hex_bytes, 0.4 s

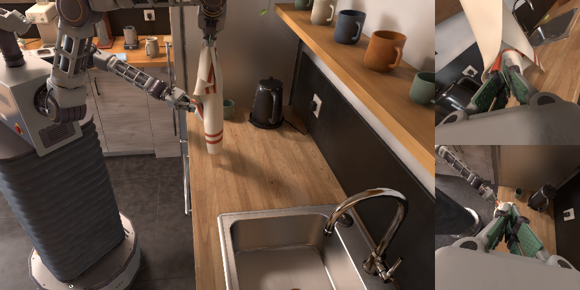R -22 338 1018, -7 76 64, 99 10 -2, 2. L -86 708 1186, 82 9 -57, -56 34 -76, 2. Camera 898, 1 61 79, 100 -1 0

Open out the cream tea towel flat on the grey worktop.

45D9427AC7B08265B9FFF95D6AF70C89C7B6AEDFFF
